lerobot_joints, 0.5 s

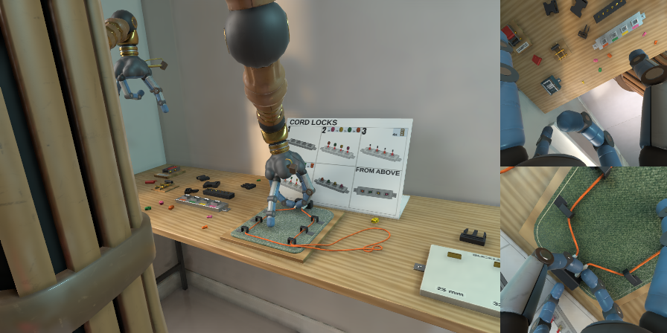R joints 15 11 -34 60 -6 -72 -55, 558 -213 24, 0 -22 -98, 26 94 -21, 3, tips 0 -15 165, 140 0 161, 0 7 164, -71 0 179. L joints 8 9 4 106 -1 -115 78, 577 342 344, 0 0 -100, 0 -100 0, 195, tips 0 110 179, 144 0 159, 0 -110 179, 26 0 114. Torso joints 725. Base. Camera -325 -431 419, 89 36 -27, 36 -93 -8
{"right_j1.pos": 15.2, "right_j2.pos": 10.6, "right_j3.pos": -33.9, "right_j4.pos": 59.7, "right_j5.pos": -6.4, "right_j6.pos": -72.4, "right_j7.pos": -55.0, "right_grip.pos": 1, "right_thumb_x.pos": 0.0, "right_thumb_y.pos": -14.9, "right_thumb_z.pos": 164.5, "right_index_x.pos": 140.0, "right_index_y.pos": 0.2, "right_index_z.pos": 160.6, "right_middle_x.pos": 0.2, "right_middle_y.pos": 7.5, "right_middle_z.pos": 164.1, "right_ring_x.pos": -70.6, "right_ring_y.pos": 0.0, "right_ring_z.pos": 179.3, "left_j1.pos": 8.1, "left_j2.pos": 9.3, "left_j3.pos": 3.8, "left_j4.pos": 106.1, "left_j5.pos": -0.6, "left_j6.pos": -115.4, "left_j7.pos": 77.9, "left_grip.pos": 100, "left_thumb_x.pos": 0.0, "left_thumb_y.pos": 110.0, "left_thumb_z.pos": 178.8, "left_index_x.pos": 144.4, "left_index_y.pos": 0.0, "left_index_z.pos": 159.1, "left_middle_x.pos": 0.0, "left_middle_y.pos": -109.9, "left_middle_z.pos": 178.8, "left_ring_x.pos": 26.0, "left_ring_y.pos": 0.0, "left_ring_z.pos": 113.9, "t1.pos": 725.4, "forward.pos": 0.0, "left.pos": 0.0, "turn_left.pos": 0.0}

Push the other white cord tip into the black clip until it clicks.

{"right_j1.pos": 15.2, "right_j2.pos": 10.6, "right_j3.pos": -33.8, "right_j4.pos": 59.6, "right_j5.pos": -6.4, "right_j6.pos": -72.4, "right_j7.pos": -55.0, "right_grip.pos": 5, "right_thumb_x.pos": 0.0, "right_thumb_y.pos": -18.2, "right_thumb_z.pos": 164.3, "right_index_x.pos": 140.4, "right_index_y.pos": 0.2, "right_index_z.pos": 160.3, "right_middle_x.pos": 0.1, "right_middle_y.pos": 10.9, "right_middle_z.pos": 165.0, "right_ring_x.pos": -70.8, "right_ring_y.pos": 0.0, "right_ring_z.pos": 179.2, "left_j1.pos": 8.1, "left_j2.pos": 9.3, "left_j3.pos": 3.8, "left_j4.pos": 106.1, "left_j5.pos": -0.6, "left_j6.pos": -115.4, "left_j7.pos": 77.9, "left_grip.pos": 100, "left_thumb_x.pos": 0.0, "left_thumb_y.pos": 109.8, "left_thumb_z.pos": 178.8, "left_index_x.pos": 146.4, "left_index_y.pos": 0.0, "left_index_z.pos": 157.6, "left_middle_x.pos": 0.0, "left_middle_y.pos": -109.9, "left_middle_z.pos": 178.8, "left_ring_x.pos": 26.1, "left_ring_y.pos": 0.0, "left_ring_z.pos": 113.6, "t1.pos": 725.4, "forward.pos": -0.1, "left.pos": 0.1, "turn_left.pos": 0.0}
